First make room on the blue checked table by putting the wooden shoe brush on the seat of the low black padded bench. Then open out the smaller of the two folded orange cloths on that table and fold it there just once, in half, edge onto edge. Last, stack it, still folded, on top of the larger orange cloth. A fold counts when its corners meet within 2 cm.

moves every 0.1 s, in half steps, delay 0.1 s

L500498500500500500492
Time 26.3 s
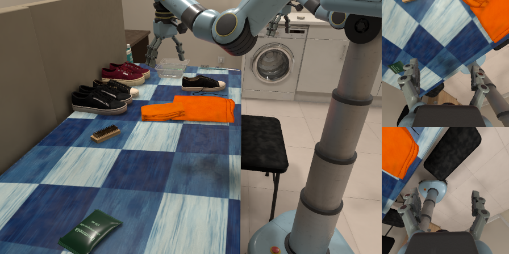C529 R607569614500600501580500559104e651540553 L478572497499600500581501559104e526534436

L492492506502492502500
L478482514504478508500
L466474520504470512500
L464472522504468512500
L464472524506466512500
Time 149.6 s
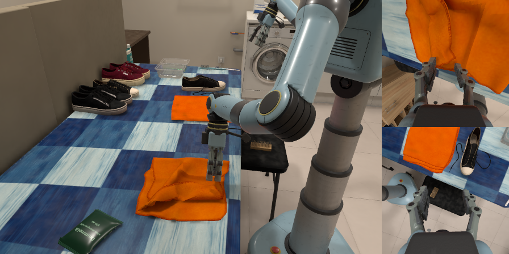C529 R581582628458590492472496596075e645565572 L517644433492593463503537593043e548564384

L498498500511468505500
L498500500511466505500
L498500500511466506500
L498498500511466506500
L498498500511468505500
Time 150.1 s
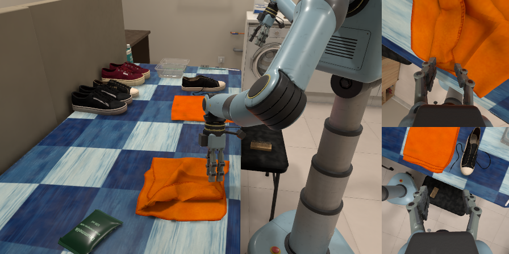C529 R581582628458590492472496596075e645565572 L517644433497596472470526592043e541556381

L498498500511468505500
L498500500509466505500
L498498500509466507500
L498498500511468506500
L498498500511468505500
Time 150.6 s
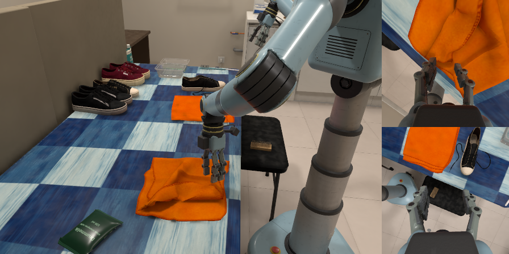C529 R581582628458590492472496596075e645565572 L516644433500598480442516580043e534546380

L498500500511466505500
L498500500511466506500
L498498500511468506500
L496498499509468507500
L496498501509468505500
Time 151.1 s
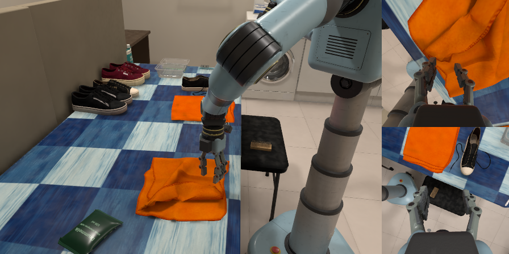C529 R581582628458590492473496596075e645565572 L516644433499599490420505560043e525533381

L498498500507480503500
hold
hold
hold
L499516496506500497500
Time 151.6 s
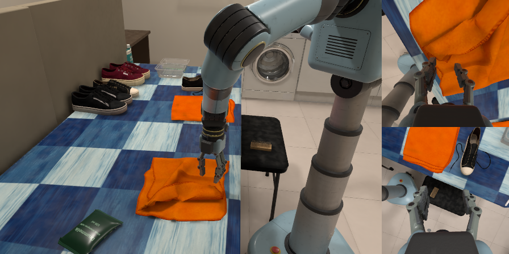C529 R581582628458590492472496596075e645565572 L515644433498600494413502550043e519526385

L497532494510500497500
L497536494510500497500
L497532496508500499500
L498530498
L500526500
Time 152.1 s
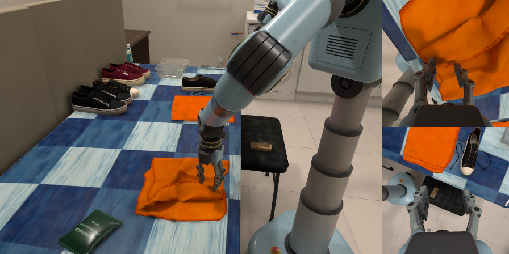C529 R581582628458590492472496596075e645565572 L515651432501600500413500550043e530536379

L502516500500500500500
hold
L500500500
hold
L500500500500500500490
L500500500500500500490
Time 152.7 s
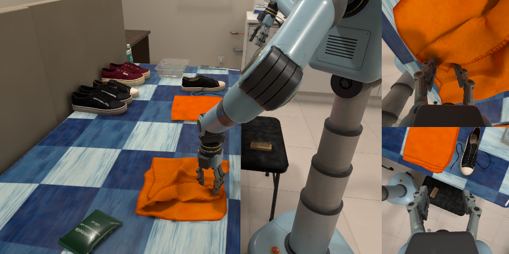C529 R581582628458590492472496596075e645565572 L515654432501600500413500550043e536543377

L500500500500500500490
L500500500500500500490
L500500500500500500490
L502500500500500500490
L502498500500500500490
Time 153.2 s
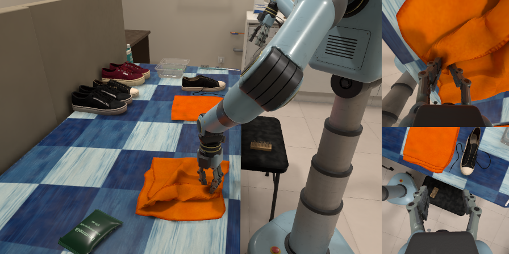C529 R581582628458590492472496596075e645565572 L515654432501600500413501550020e536544377

L500498500500500500493
L500500500500500500495
hold
hold
hold
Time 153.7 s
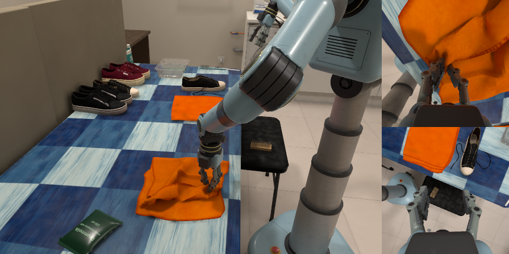C529 R581582628458590492472496596075e645565572 L515654432501600500413501550004e536544377

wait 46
L501478492494496501500
L502458486486494502500
L503450481480492501500
L504454475476488499500
L506462469474486500500
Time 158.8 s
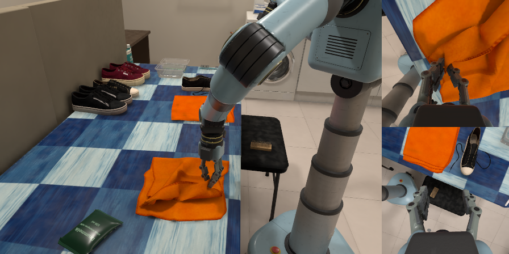C529 R581582628458590492473496596075e645565572 L515648430500600492411504546004e526533380

L507472463472484500500
L506474461472482500500
L506474461472482502500
L506470461472484502500
L505472465474486502500
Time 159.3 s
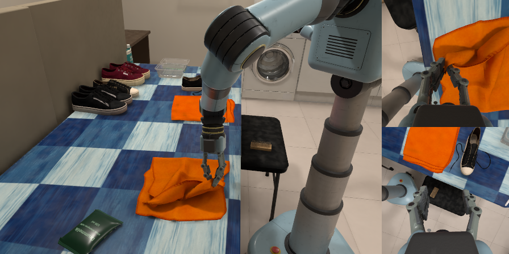C529 R581582628458590492472496596075e645565572 L517639420503594466405513528004e520527385

L503480477482492503500
hold
hold
hold
hold
hold
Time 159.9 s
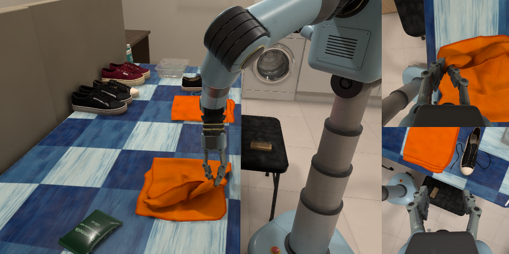C529 R581582628458590492472496596075e645565572 L517636416503590457404514523004e519527385

L506510485500500502500
L510520470503502504500
L511526462503504506500
L511528466505504503500
L512536474512500500500
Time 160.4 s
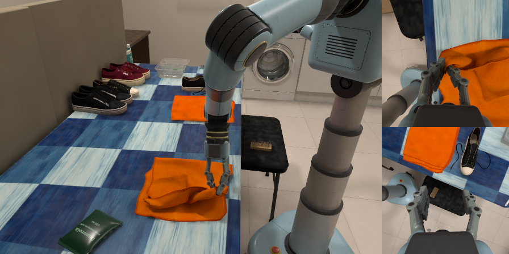C529 R581582628458590492472496596075e645565572 L519640410500591458404511524004e520526384

L510542482518500497500
L506544487521500495500
L505540489522500497500
L503524493
hold
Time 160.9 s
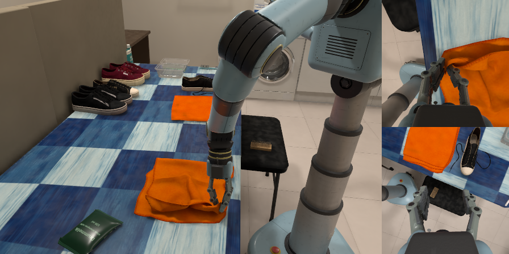C529 R581582628458590492472496596075e645565572 L521651405502596473404509526004e525528380

L500498500502500500500
L500498500
hold
hold
hold
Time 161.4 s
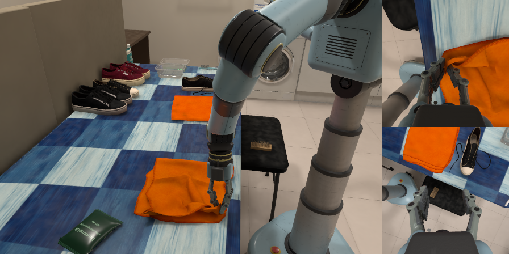C529 R581582628458590492472496596075e645565572 L521651405502597474404509526004e526528379

hold
hold
L502480516494512499500
L503460532488526500500
L499448538484532502500
L499442538482534505500
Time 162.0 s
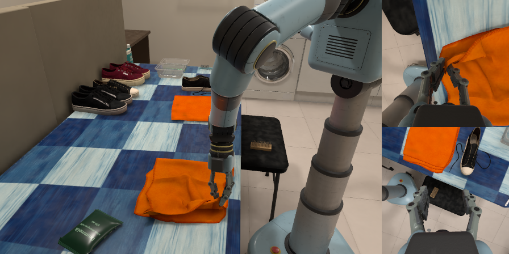C529 R581582628458590492473496596075e645565572 L521647409500595470407511534004e523526381

L497438549486532502500
L493436562492528499500
L492434570493524497500
L492430572495524495500
L498424569495526493500e486502516
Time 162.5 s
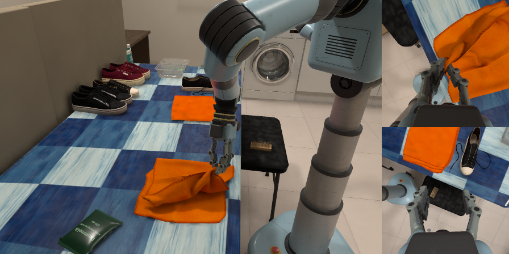C529 R581582628458590492472496596075e645565572 L520629425490592462420515558004e517525387

L498422567497528492500e497514507
L501432575505524489500e499514506
L504442582514520486500e495512509
L507448590522516483500e494510511
L509450594526516482500e497516508
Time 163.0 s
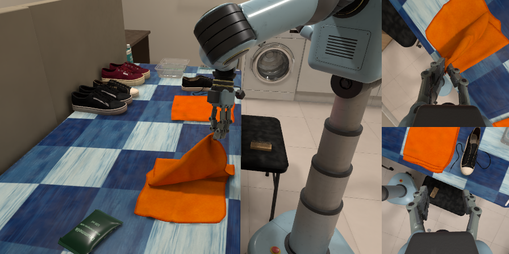C529 R581582628458590492473496596075e645565572 L520612446492595469436519574004e515526391

L513448591528518482500e496518513
L515448591528520482500
L517462589529518488500
L519478588529514492500
L521488592530510496500
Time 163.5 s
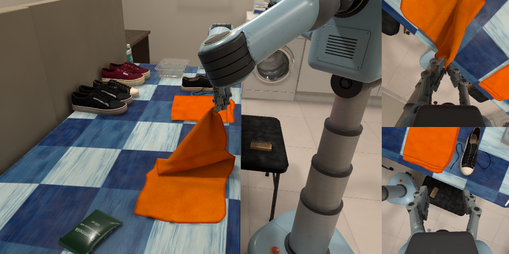C529 R581582628458590492472496596075e645565572 L523600469502600493450507586003e517539393

L525494601532510497500
L524498598532508497500
L521498586528508498500
L515498559518504499500
L508498527508502501500
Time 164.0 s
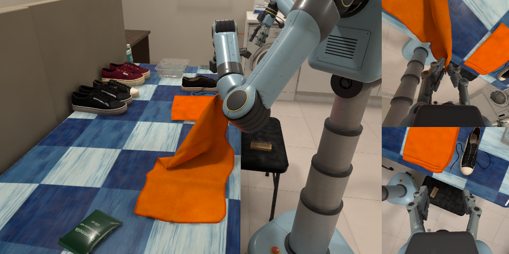C529 R581582628458590492473496596075e645565572 L529598492506598518457486589003e533574409

hold
hold
hold
hold
hold
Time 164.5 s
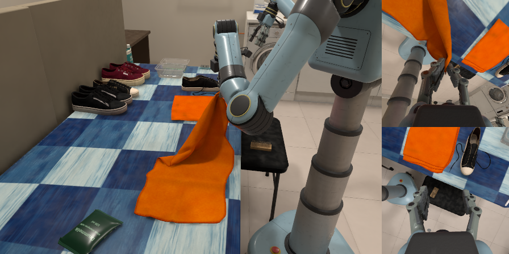C529 R581582628458590492472496596075e645565572 L529598494505598520457485589003e536578413

hold
hold
hold
hold
hold
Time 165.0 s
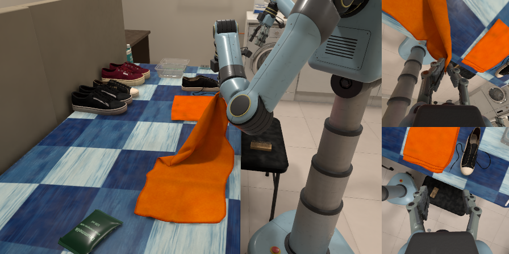C529 R581582628458590492472496596075e645565572 L529598494505598520457485589003e536578413

hold
hold
hold
hold
hold
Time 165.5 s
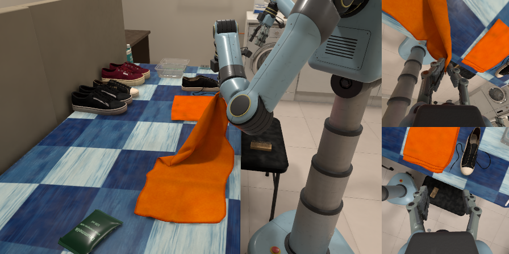C529 R581582628458590492472496596075e645565572 L529598494505598520457485589003e536578413

hold
L505512520506498501500
L512524539512494502500
L522534555512492502500
L527536563512492502500
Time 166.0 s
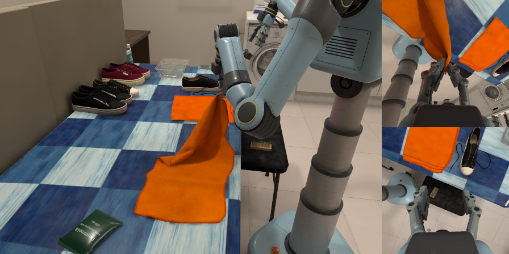C529 R581582628458590492472496596075e645565572 L530602499504597525455479587003e542583416

L533538564510490501500
L535540560506490497500
L528546557499490492500
L520554554494490487500
L522556551490492485500
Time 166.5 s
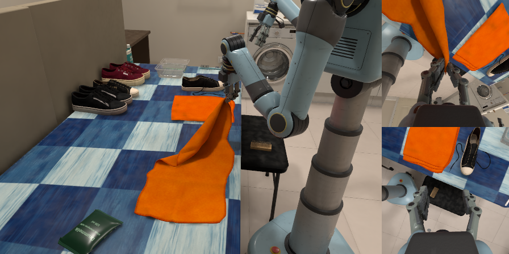C529 R581582628458590492473496596075e645565572 L538613515505596529447478582003e570596438

L528552551490494485500
L533542546490496487500
L531532536492498489500
L519516521
L507504505500500498500
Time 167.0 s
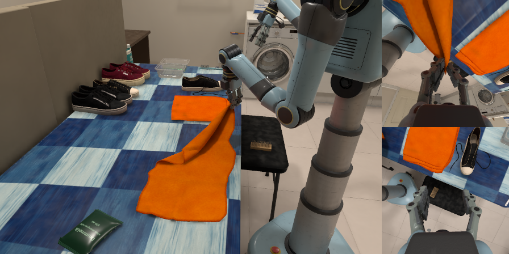C529 R581582628458590492473496596075e645565572 L544625526515596521442491581003e581596455

hold
hold
hold
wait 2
L483486480503502506500
L466472460506504513500
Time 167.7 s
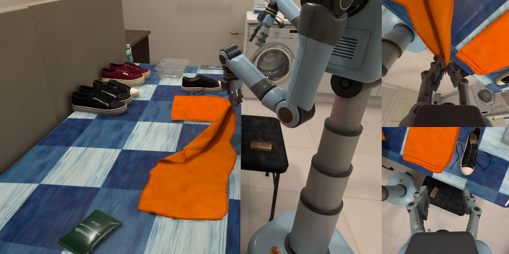C529 R581582628458590492472496596075e645565572 L545625527516596521442492581003e582596456

L457458442509508521500
L458448431509512523500
L465440428508516525500
L471440427506520525500
L471456425496526517500
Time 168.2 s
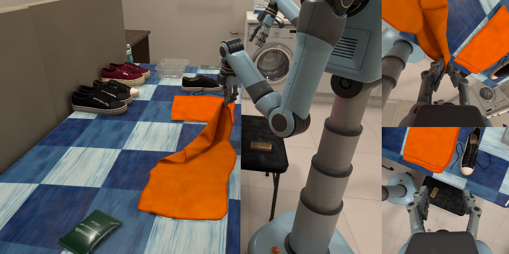C529 R581582628458590492472496596075e645565572 L535614512501596527452477584003e571596437

L466476422485530508500
L462486419478530503500
L464484418476530501500
L468478416474530500500
L472476415471528498500
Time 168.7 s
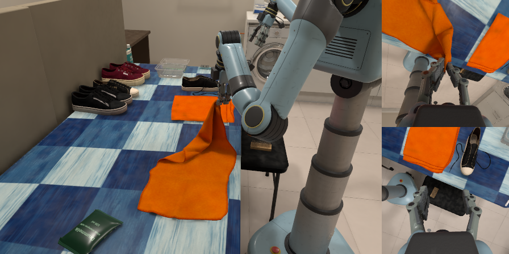C529 R581582628458590492472496596075e645565572 L527606492498599516477484596003e544582412

L478488414471526496500
L483502413473526496500
L488512415473526494500
L490516417473526492500
L492514418474528490500
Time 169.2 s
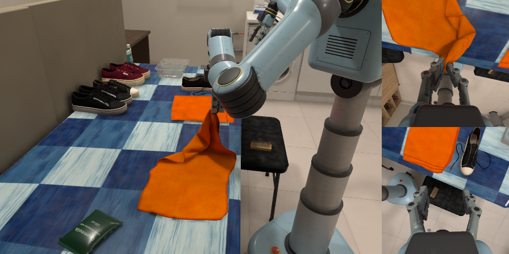C529 R581582628458590492472496596075e645565572 L522604472501600494499506600003e525555395

L493510420474528490500
L493512422477526491500
L495522424479524493500
L497540426482526501500
L502556427487528506500
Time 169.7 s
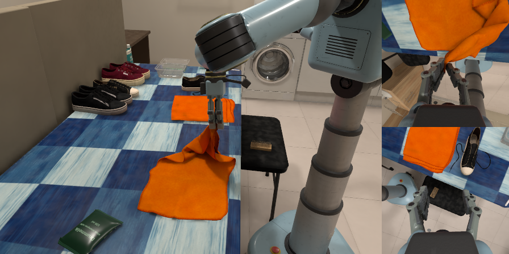C529 R581582628458590492472496596075e645565572 L520609449505595469526528592003e514528392

L507562422491530509500
L509558422493534507500
L510548432493532505500
L510536444494526503500
L509518464496516503500
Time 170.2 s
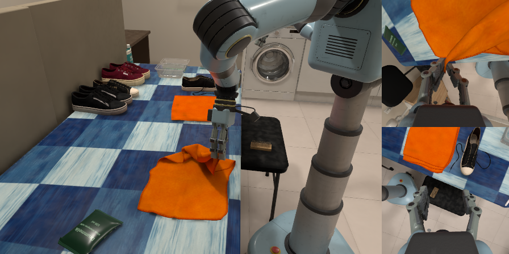C529 R581582628458590492472496596075e645565572 L521625429489592462549538578003e515524389

hold
hold
hold
hold
hold
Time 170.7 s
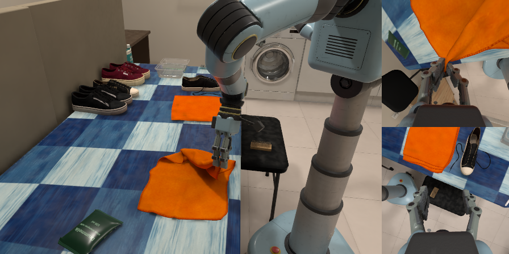C529 R581582628458590492472496596075e645565572 L522627425486591461554540574003e516524388

hold
L500500500
L499504496500502498500
L500520484499506492500
L500534470498510488500
L499542462500510486500
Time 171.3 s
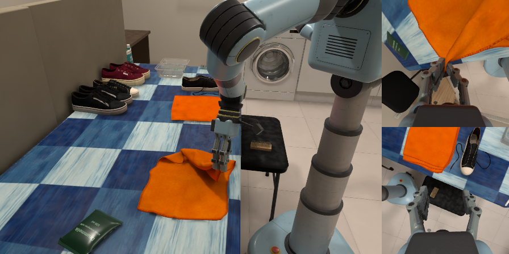C529 R581582628458590492472496596075e645565572 L522630423488591461558539572003e517525387

L498542458500512486500
L498542456502514486500
L498542458504514487500
L497544464508512489500
L498550470515510490500
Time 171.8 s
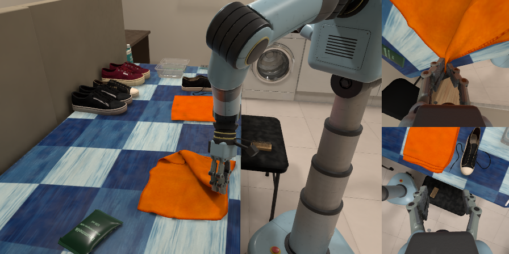C529 R581582628458590492473496596075e645565572 L522640412494593463569531566003e520525384

L498550474517510491500
L499544478515510494500
L500526486510508497500
hold
hold
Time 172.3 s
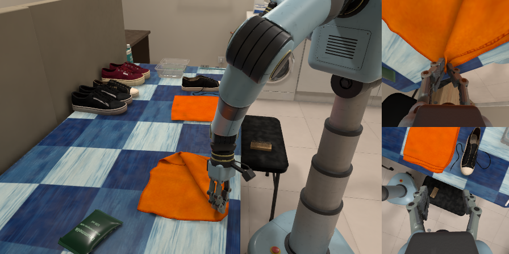C529 R581582628458590492472496596075e645565572 L521652406499597474576518562003e529530377

hold
hold
L500500498
L499500490
L497502482
L498502484
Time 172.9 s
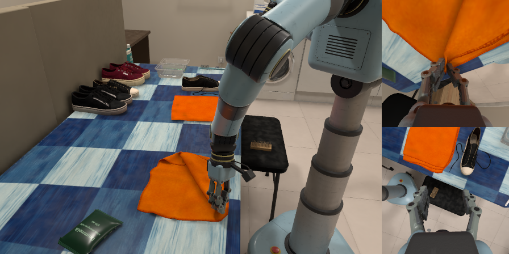C529 R581582628458590492472496596075e645565572 L521652405498597475576518562003e528529378

hold
hold
hold
hold
L500498500500500500536
hold
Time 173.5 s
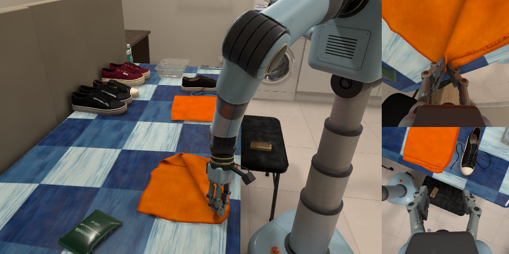C529 R581582628458590492472496596075e645565572 L521652403498597475577518562003e527528378

hold
hold
hold
hold
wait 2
L500496500498500500500
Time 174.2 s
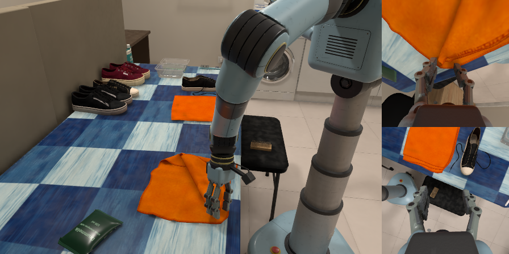C529 R581582628458590492472496596075e645565572 L521652403498597474577518562040e527527378

L501478496486500500500
L499456492472500502500
L499446492464500503500
L500448498464498503500
L503464510481486507500
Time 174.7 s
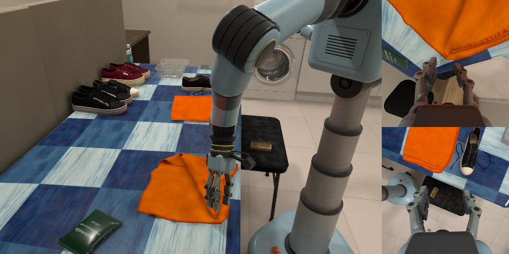C529 R581582628458590492472496596075e645565572 L520643402497590456576531557040e523526381

L503480522498474512500
L503492532506470515500
L503498538510468517500
L504500540510466517500
L504500542510466515500
